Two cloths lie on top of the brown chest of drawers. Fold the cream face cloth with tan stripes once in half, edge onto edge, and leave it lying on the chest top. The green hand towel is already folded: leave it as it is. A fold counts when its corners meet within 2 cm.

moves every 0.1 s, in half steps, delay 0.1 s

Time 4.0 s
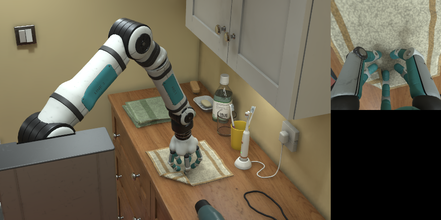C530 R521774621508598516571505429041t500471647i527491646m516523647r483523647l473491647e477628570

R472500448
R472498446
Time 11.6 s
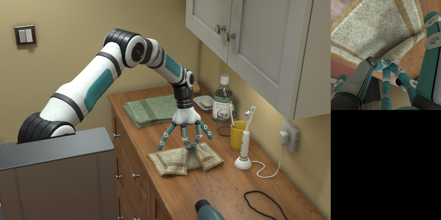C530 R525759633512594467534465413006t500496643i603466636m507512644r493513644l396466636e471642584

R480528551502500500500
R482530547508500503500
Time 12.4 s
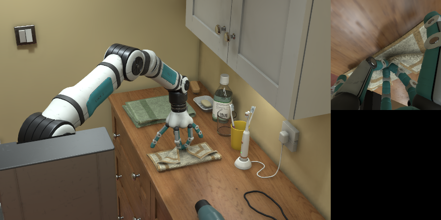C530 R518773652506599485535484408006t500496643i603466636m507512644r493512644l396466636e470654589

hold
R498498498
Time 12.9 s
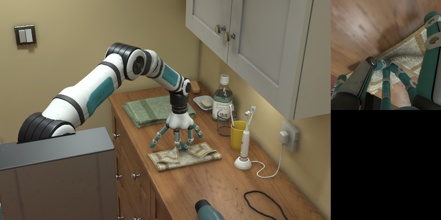C530 R518773653504599489536488407007t500496643i604466635m507512644r492513644l395466635e471653588

Rt500485504
Rt500482506
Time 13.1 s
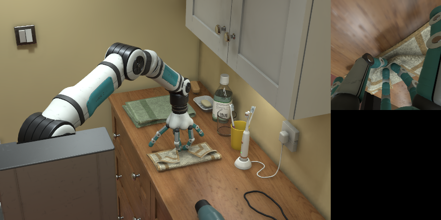C530 R518773653504599489536488407020t500489643i610464630m512517646r487518646l390464630e471653588

Rt500481505
Rt500482503
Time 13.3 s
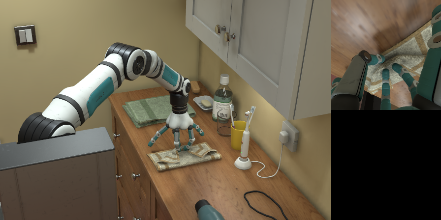C530 R518773653504599489536488407029t500480646i612464629m514519646r486519646l389464630e471653588

Rt500483501
Rt500482500
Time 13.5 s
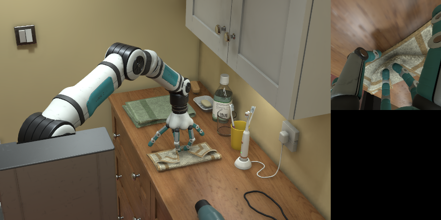C530 R518773653504599489536488407038t500467649i612463629m514519646r486519646l389464630e471653588

Rt500482500
Rt500481499
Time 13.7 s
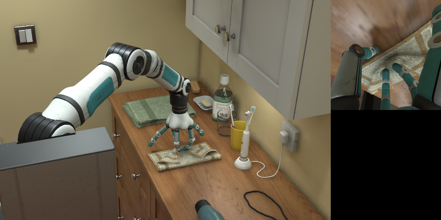C530 R518773653504599489536488407045t500457649i612463629m514519646r486519646l389464630e471653588

Rt500481498
Rt500485497
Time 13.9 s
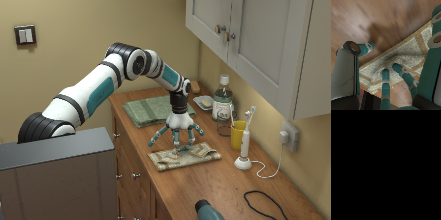C530 R518773653504599489536488407052t500445649i612463629m514519646r486519646l389464630e471653588

Rt500491498
hold
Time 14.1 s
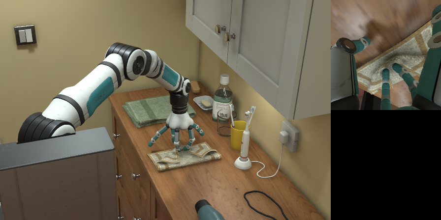C530 R518773653504599489536488407060t500434647i612463629m514519646r486519646l389464630e471653588

hold
hold
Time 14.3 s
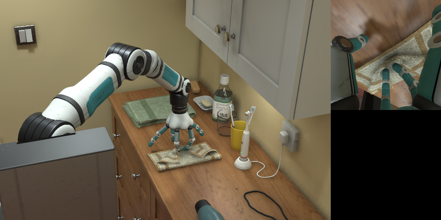C530 R518773653504599489536488407062t500431646i612463629m514519646r486519646l389464630e471653588

hold
R506496478508500503500
R513494461516500505500
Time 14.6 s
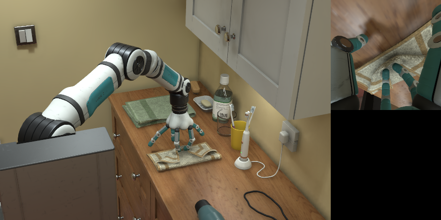C530 R518773653504599489536489407062t500430646i612463629m514519646r486519646l389464630e471653588

R516494451519500508500
R514496455519500508500
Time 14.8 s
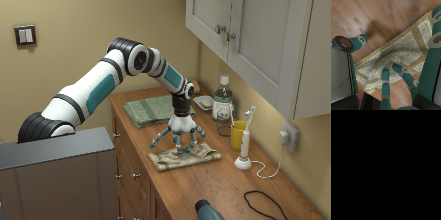C530 R519773648502600496536496407062t500430646i612463629m514519646r486519646l389464630e473648585

R509498459518500505500
R503498462516500505500
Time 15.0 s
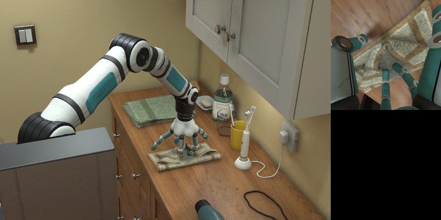C530 R521773643499600503536503407062t500430646i612463629m514519646r486519646l389464630e475644581

R488498471510500505500
R475498482
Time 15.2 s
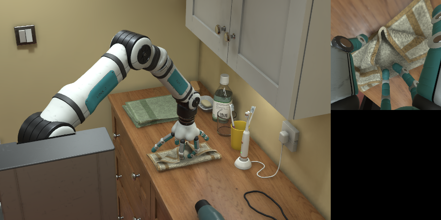C530 R521773640497600508536509407062t500430646i612463629m514519646r486519646l389464630e476640578

R464500495
R458500505
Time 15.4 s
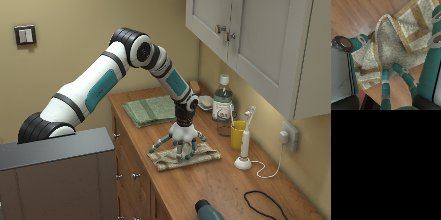C530 R518773639497600509536510407062t500430646i612463629m514519646r486519646l389464630e476638578

R451500512
R452500518
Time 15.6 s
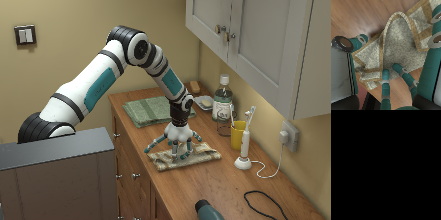C530 R513773640497600509536510407062t500430646i612463629m514519646r486519646l389464630e474636578

R452500522
R454498524
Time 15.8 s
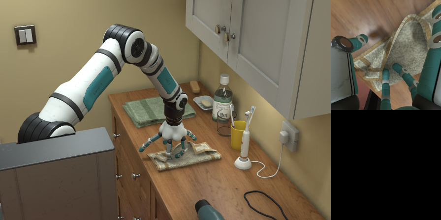C530 R508774642497600509536509407062t500430646i612463629m514519646r486519646l389464630e471636580

R456496525
R456496525
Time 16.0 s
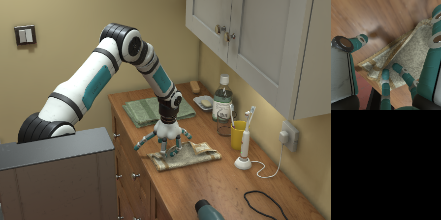C530 R503774645497600509536509407062t500430646i612463629m514519646r486519646l389464630e469636581

R456498523
R454498520
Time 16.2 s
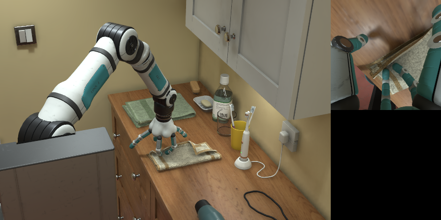C530 R498774648497600509536509407062t500430646i612463629m514519646r486519646l389464630e466636583

R459500513
R467502505
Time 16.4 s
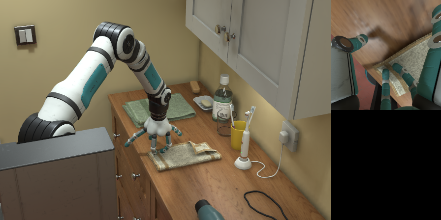C530 R493774651497600509536509407062t500430646i612463629m514519646r486519646l389464630e464636584

R482504501
hold
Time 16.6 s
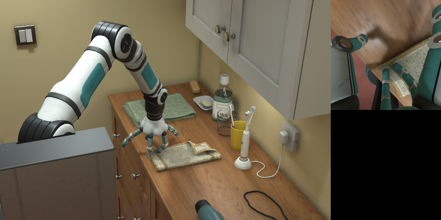C530 R491774651497600509536509407062t500430646i612463629m514519646r486519646l389464630e462635585

hold
hold
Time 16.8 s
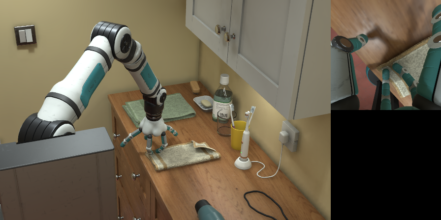C530 R490775651497600509536509407062t500430646i612463629m514519646r486519646l389464630e462636586

hold
hold
